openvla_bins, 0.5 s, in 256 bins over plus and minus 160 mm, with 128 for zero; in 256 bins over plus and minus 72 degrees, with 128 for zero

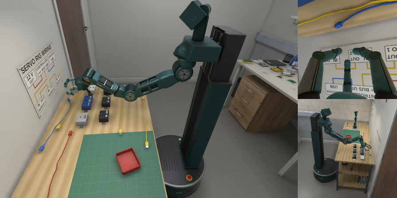R -531 -65 1070, -90 32 29, -31 0 -95, 33, tips 0 -25 153, 21 12 153, -21 12 153. Base. Camera 701, 6 -82 -57

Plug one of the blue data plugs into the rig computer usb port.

126 130 139 183 107 104 56 128 128 128 128 128 128 128 128 128 128 128 128
